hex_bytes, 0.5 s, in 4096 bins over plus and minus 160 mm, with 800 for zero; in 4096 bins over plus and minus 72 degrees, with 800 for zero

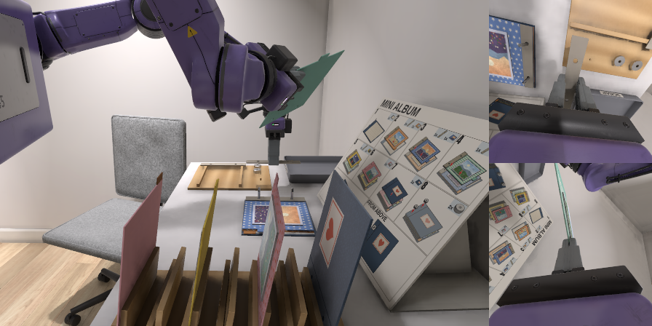R 85 24 574, 55 3 84, -62 -66 42, 1. L 80 261 867, 0 100 0, 3 0 100, 23. Base. Camera 348, 0 30 95, 100 0 0

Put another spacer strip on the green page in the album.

9F68498798D36F692FFFF800800800800800800FFF800800800
